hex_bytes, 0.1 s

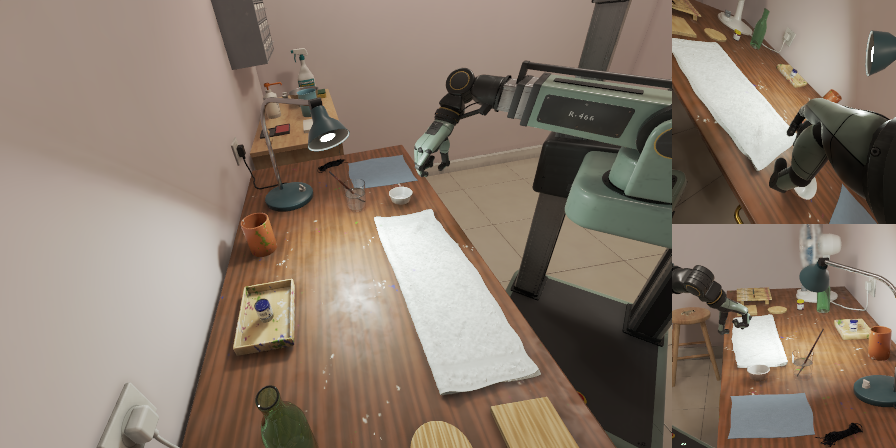R 203 441 787, -2 100 -7, -84 -5 -54, 25, tips 17 19 107, 16 75 107, 6 44 74, -10 40 66. Camera 567, -8 58 81, 99 14 0

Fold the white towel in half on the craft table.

8047FE7FA800800800BDB800800800800800800800800800800800800
